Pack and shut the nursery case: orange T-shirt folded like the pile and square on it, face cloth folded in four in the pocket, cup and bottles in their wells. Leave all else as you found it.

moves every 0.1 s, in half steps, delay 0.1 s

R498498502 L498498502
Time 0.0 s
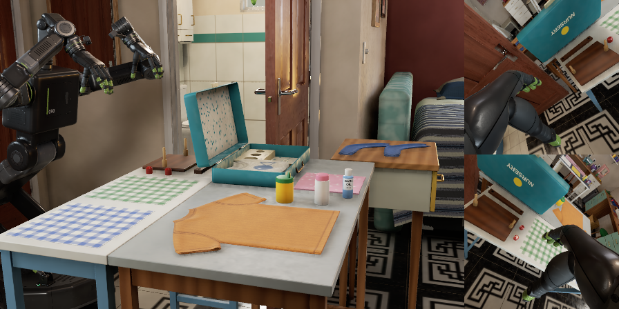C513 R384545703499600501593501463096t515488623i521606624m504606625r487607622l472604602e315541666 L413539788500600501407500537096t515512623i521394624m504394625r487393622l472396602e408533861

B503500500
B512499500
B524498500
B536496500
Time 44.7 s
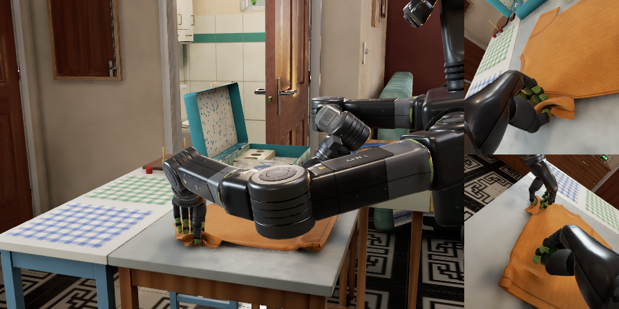C513 R537602528495598482405501531000t515564613i522546622m504551623r488551622l472553610e569555608 L480615530500600503501503400017t515467622i521437624m504433624r488435622l473433609e520564440

Lt501497500i500503500m500502500r500503500l500503500
L502506504t501497500l500503500
Lt500497500i500502500m500502501r500503500
Ll500503500
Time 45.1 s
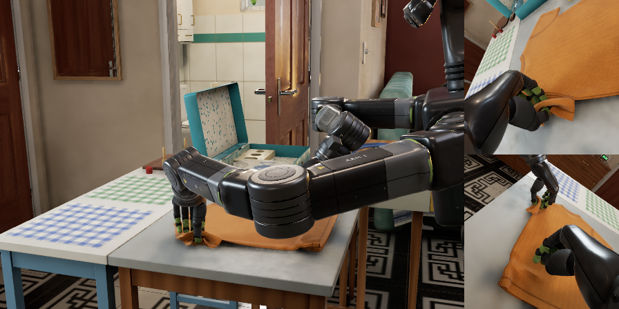C513 R537602528495598482405501531000t515564613i522546622m504551623r488551622l472553610e569555608 L480615531500600503501503400010t516463622i521441624m504436624r488439622l472437609e520564441

Lt500501500r500502500
Lt500502501r500502500l500503500
Lm500501501r500502500
Lt500498500i500502500m500501500
L504506500t500496499m500502500
L504506502t500495499i500503500r500501500l500501500
L502504502m500502500
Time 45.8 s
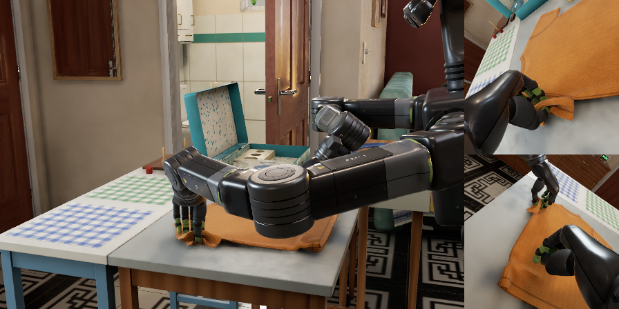C513 R537602528495598482405501531000t515564613i522546622m504551623r488551622l472553610e569555608 L480615531500600503501503400006t515462622i521442624m504439624r488442622l472441609e520564441

L502504502i500503499r500502500
L502502502t501496499i500503499m500502500l500502500
Lr500502500
L504502502
L504502502t501495499
Li500503500
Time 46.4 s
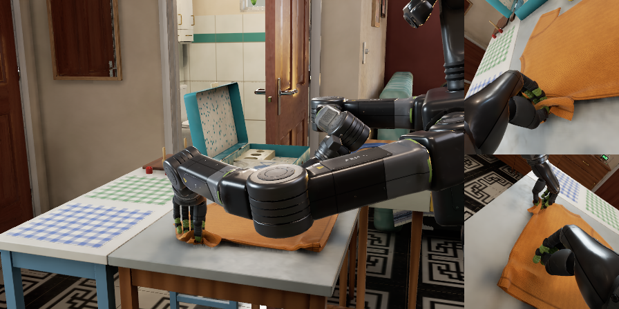C513 R537602528495598482405501531000t515564613i522546622m504551623r488551622l472553610e569555608 L480615532500600503502503400003t516461623i521444625m504441624r488445622l472444609e520564442

L502502502m500501500r500501500
Li500504499m500502500l500501500
Lt501494498i500504499m500503500r500502500
Li500504499
Ll501501500
Li499505498r500501500
Lt500493498m500502499
R502498500500498500500t504509494i497490495m501493497 L502500500l500501500
R504494500502496500500t503498501i498497498m500497498r500502500l500502500 L502490502496504500500i500505499
R508490499504492500500t501480509i499507502m500504501r500506500l501505500 L500480504494506501500
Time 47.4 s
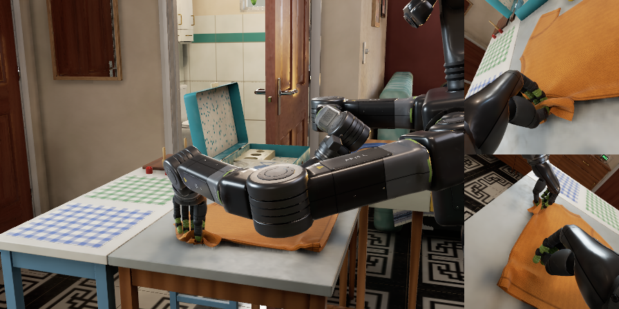C513 R537602528495598482405501530000t515564614i522546622m504552624r488551622l472553610e569555608 L480614532500600503501503400003t515461623i520444625m504443625r488447622l473445609e520564442

R512488497506488499500t500471511i499513504m500508502r500508500l500508500 L503472506492508501500
R514486496506486499500m500507502l500506500 L505470507492508501500m500503499r500501500
R513484494506486497500t501469510i500515503m500511501r500508500l500508500 L507468509492508501500t501492497l500501500
R514482496506486497500t501473510i501511502m500508501r500502500l500503500 L506468513490508501500
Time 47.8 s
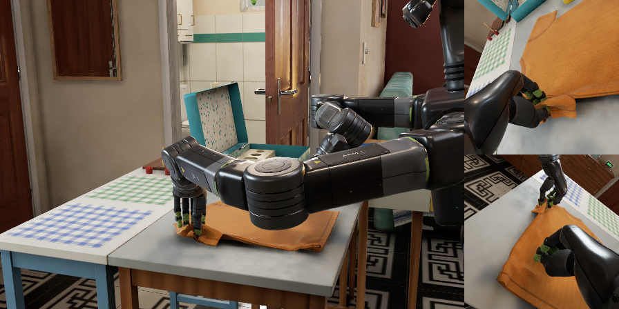C513 R539599527497599486403501523000t514561614i522549623m504553624r488559622l472561610e569552607 L481610533500600497496497400002t515461623i521444625m504443625r488448622l472446609e518561446

R512482497508484499500t501467511i500516503m500511502r500506500l500507500 L506468515490510501500i500506498
R514484498508484499500t501472511i500513504m500508503r499500500l500501500 L508472519490510501500
R514482498508484499500t501466511i500518505m500512503r500506500l500506500 L508472521490510501500
R514482498508484499500t501471510i501514504m500508502r500500499l500499500 L509474525488512501500
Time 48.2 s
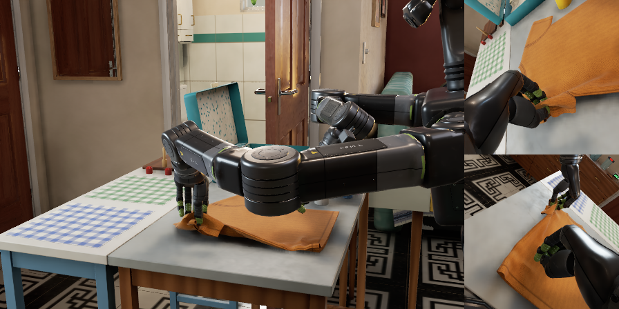C513 R541596526500600491401501512000t514559614i521549621m503555623r487564622l472566610e569548607 L482604536499600491489491401002t516461623i521445625m504443624r488448622l472447609e517557452

R514482496506484499500t501466510i501519504m500512502r500506500l500505499 L509474527488512503500
R512484497506486499500t501472510i501514504m500507502r500499500l500498499 L511476529488512503500
R512484497506486499500t501467511i501520505m500512503r500504500l500504500 L512478531488512503500
R511486495506486499500t503479507i500511503m501503501r500499500l500499500 L512482535488512501500e500476554
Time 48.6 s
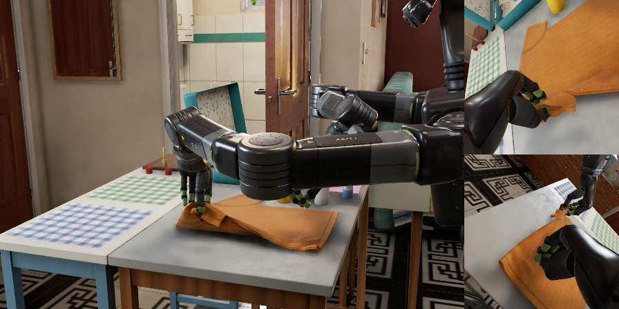C513 R544593526501600496400501502008t513539621i522560624m503564625r488567622l472568609e569545607 L483599541496598483481483403002t516461623i522445625m504443624r488448622l472447609e516553461

R509488495506488499500t501489501i499508500m501506500r500505500l501506500 L514484537488512503500
R508490497504492502500t500489500i499510500m501510500r500509500l501510500 L516488536488512503500
Rt500486500i499513500m500513500r500512500l501511500 L516494536490512503500
Rm500510500r500510500l500508500 L514500535490512503500
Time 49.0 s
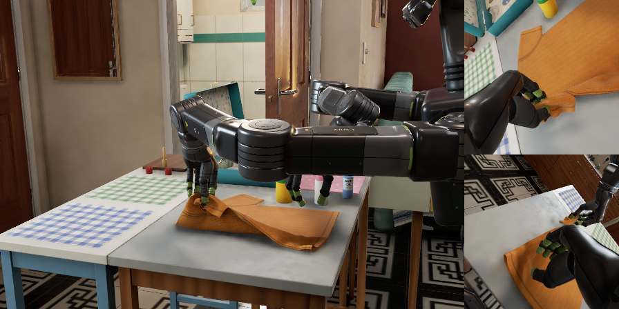C513 R545591525501600500400501494037t515521624i521573625m504573625r488573622l473576609e569543607 L485597548493597475473474407002t516461623i522445625m504444624r488448622l472447609e516549472

Ri500505500l500505500 L514504535489512505500
Rr500502500 L514508533489512505500
L514510533491512505500
L511510525492510503500
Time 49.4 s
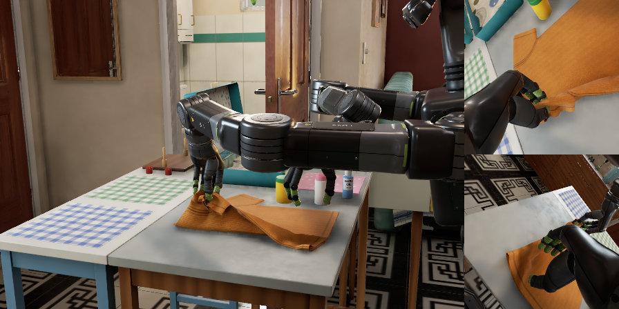C513 R545591525501600500400501494052t515513624i521580625m504580625r487581622l473583609e569543607 L487598554488594469467467412002t516461623i522445625m504444624r488448622l472447609e518549483

L508506515
Lt500492498
hold
hold
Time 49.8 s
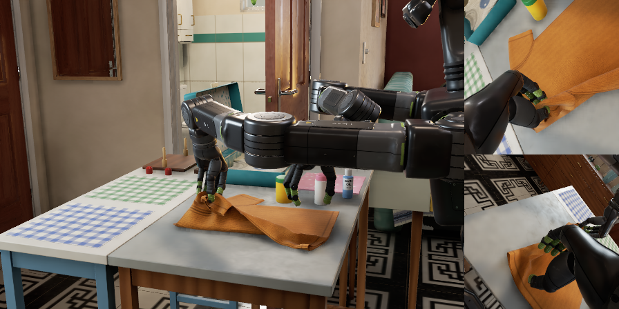C513 R545591526501600500400501494052t515513624i521580625m504580625r487581622l473583609e569543607 L488600557486593467464464414002t516461623i522445625m504444624r488448622l472447609e519549486

Lr500501500
Rt500501500l500499500 Lt500494498i499505498m500502500
R500498498500494498500 Lt500495499i499504499
R497500494502490498500i500499500m500499500r500499500 Lt500496499
R493500493502486496500t500501500l500499500 Lt500497499r500501500l500501500
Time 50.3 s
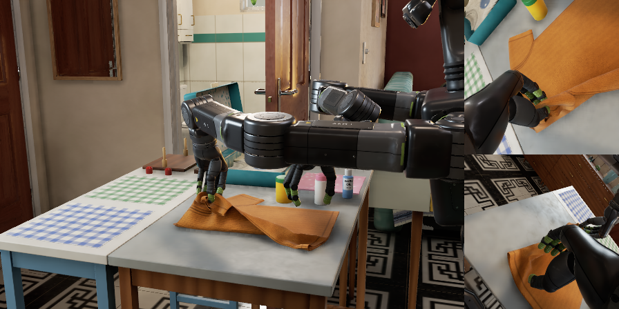C513 R545591525502600500400502492052t515514624i521580625m504580625r487581622l473582609e569543607 L488600557486593467464464414002t516461624i521444626m504444625r488449622l472447609e519549486

R491500491502484496500t500502500i500498500m500498500r500498500 Li500504499
R489500493499482494500t500504500m500499500l500499500 Lt499498500i500503499
R489500493499480494500t500501500m500499500 Lt499499500m500501500l500501500
R489502491501478494500t500503500i500498500m500499500r500499500l500498500 Li500502499
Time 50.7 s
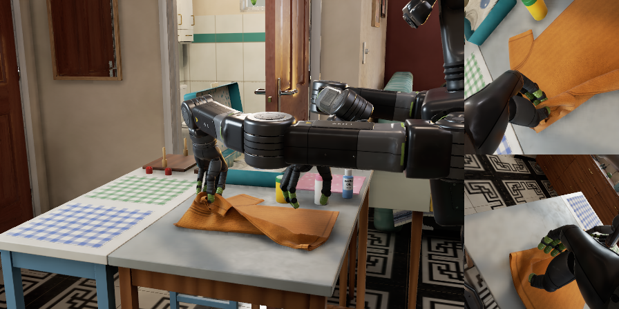C513 R543592524506600501402506481048t515516624i521578626m504579625r487579622l473581609e569544608 L488600557486593467464464414003t516462624i521445626m504444625r488450622l472448609e519549486

R489504489501476494500t500501500m500498500r500498500l500499500 Lr500501500
R491508489503476494500t500503500i500498500m500499500l500498500
R491508491503476494500t500501500m500499500l500499500 Li500502500
R491510491503476494500t500502500i500498500r500498500l500498500 Lt500499500
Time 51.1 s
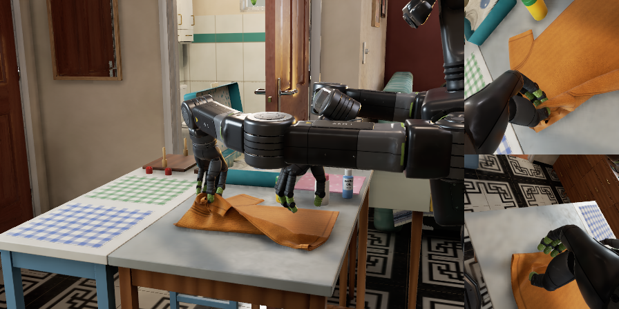C513 R541593522510599504407511465044t515518624i521576626m504577625r488577622l473580609e569545608 L488600557486593467464464414003t515463624i521445625m504444625r488450622l472448609e519549486

R489510491503476492500t500506499i500496499m500498499r500498500l500498500
R489512491503476492500t500499500i500499500m499500500r500498500l500498500 Ll500501500
R491514493503476494500t500504500i500498500m500498500r500498500l500498500 Lt500498499r500501500
R493516493503476494500t500499500i500500501m500500501l500499500
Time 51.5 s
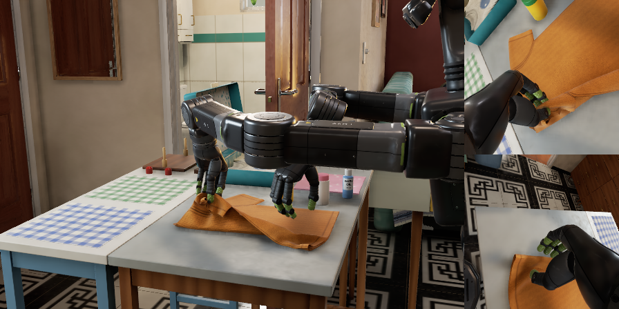C513 R538596521515599508415517450040t515521624i521574625m504576625r488575622l472577609e568547607 L488600557486593467464464414004t515463625i521445626m504444625r488451622l472449610e519549486

R491518493503476494500t500501500i500499500r500498500l500498500
R491518493503478494500t500505499i500496499m500498499
R493522495506478495500t500500501i500499500m500496500l500498500
R494528497506480495500t500502500i500498500m500499500r500499500
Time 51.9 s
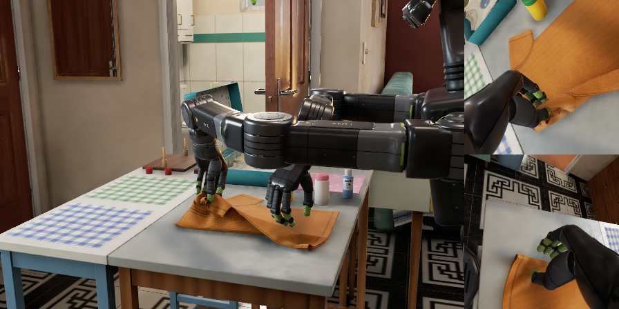C513 R536600520517598514425522437035t515523624i521571625m504575625r488573622l472575609e567550605 L488600557486593467464464414003t515463624i521446626m504444625r488451622l472449609e519549486

R496536496504482496500t500498500i500501500m500500501r500499500
R498538496504484496500m500498500
R500536496504486498500t500499500
R498524498
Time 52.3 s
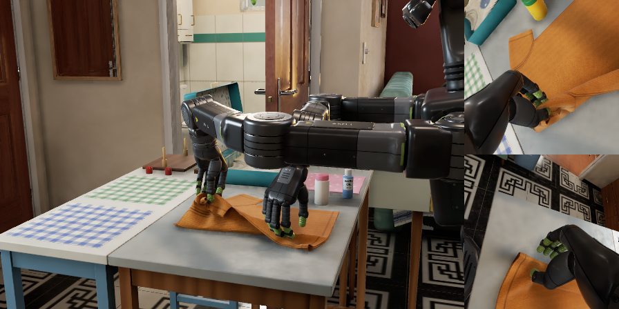C513 R536606519518597519434526430035t515522624i521571625m504574626r488572622l472575609e566553603 L488600557486593467464464414003t515463624i521446626m504444625r488451622l472449609e519549486

R500510500502496500500
hold
hold
hold
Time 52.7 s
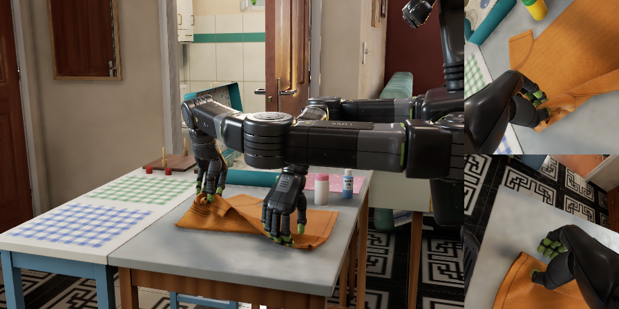C513 R535610519518596521437528428035t515522624i521572625m504572625r488572622l472575609e566554602 L488600557486593467464464414003t515463624i521446626m504444625r488451622l472449609e519549486

R502500500
R502504500
R504506500
R504506500
R502506502
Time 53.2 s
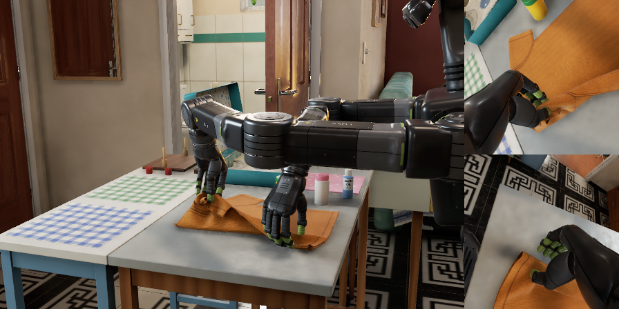C513 R535611519518596521437528428035t515522624i521572625m504572625r488572622l472575609e566555602 L488600557486593467464464414003t515463624i521446626m504444625r488451622l472449609e519549486

R502508502
R502508502
R502508500
R502508498
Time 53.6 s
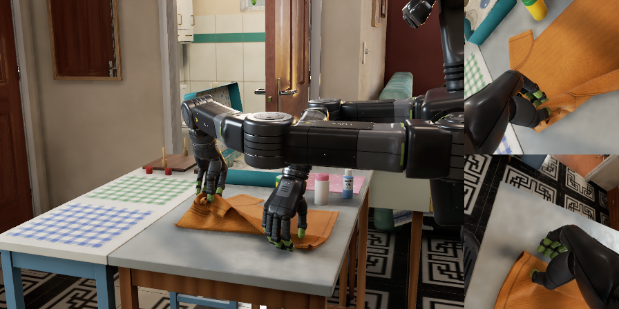C513 R535613519518596521437528428035t515522624i521572625m504572625r488572622l472575609e566556602 L488600557486593467464464414003t515463624i521446626m504444625r488451622l472449609e519549486

R502508498
R502498500
R504496502i500501501
Ri500502501
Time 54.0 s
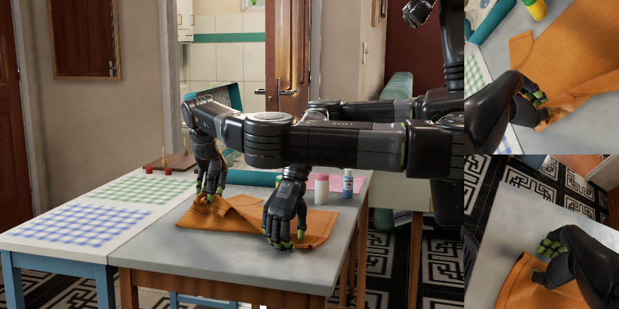C513 R535613519518596521437527428034t515522624i521571625m504571625r488572622l472575609e566556602 L488600557486593467464464414003t515463624i521446626m504444625r488451622l472449609e519549486

Ri500500501
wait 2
R502500502i500499500r500498500l500498500
Rt500505499i500496499m500499499r500497500l500497500
R504502504t500509499i500494499m500497500l500497500
R506500503t500508499m500498500r500497500l500497500
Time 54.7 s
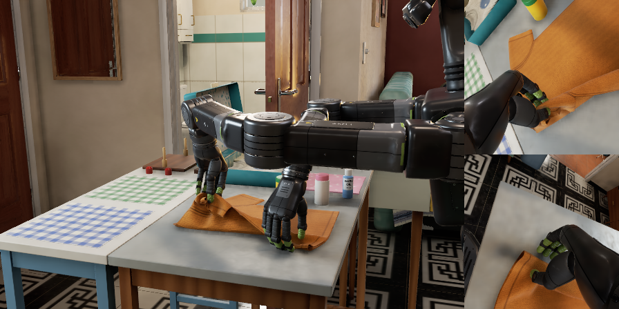C513 R535613519518596521437528428031t515524624i521569625m504571625r488570622l472572609e566556602 L488600557486593467464464414003t515463624i521446626m504444625r488451622l472449609e519549486

R504498504t501508499i500495499m500497500
Rt500503500m500497500r500497500l500497500
R502498504t500505499i500496499m500497499
R504498504t499496501i500501501m500499500r500498500l500498500
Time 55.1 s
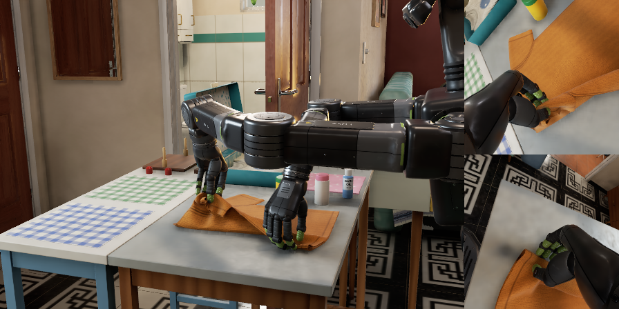C513 R536613520518596521437528428019t516532623i521564624m504568625r488568622l472570609e567556603 L488600557486593467464464414003t515463624i521446626m504444625r488451622l472449609e519549486

Rt500497501i500503501r500498500l500498500
R506500501t500501500i500501500m500499500r500495500l500495500
Rt500500501i500499501m500496501r500497500l500497500
R504500502t500501500i500499500m500500501r500496500l501496500
